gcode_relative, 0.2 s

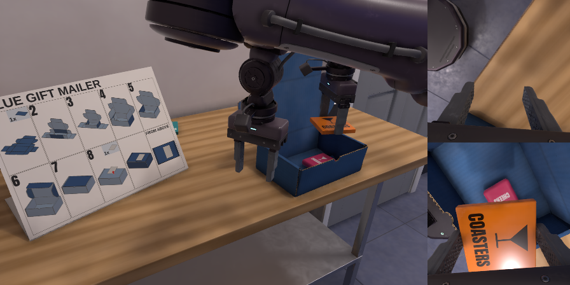R 491 -40 145, 0 -1 -100, 92 -40 0, 88. L 414 262 127, 0 0 -100, 87 50 0, 60. Base. Camera -60 627 498, 77 -43 -46, -49 -87 1

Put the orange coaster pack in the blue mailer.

T1 G91 G1 X7.5 Y51.6 Z-9.8 A0.1 B0.1 C13.2 S83.4
T2 G91 G1 X0.1 Y0.4 Z-0.1
